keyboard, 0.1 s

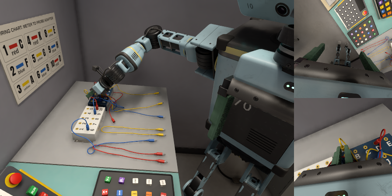R -274 502 805, -71 69 17, 23 0 97, 11. L 151 171 147, -1 100 0, -63 -1 78, 110. Base. Camera 587, 4 53 85, 100 -7 0

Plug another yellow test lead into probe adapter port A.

R> d4 s1 x10
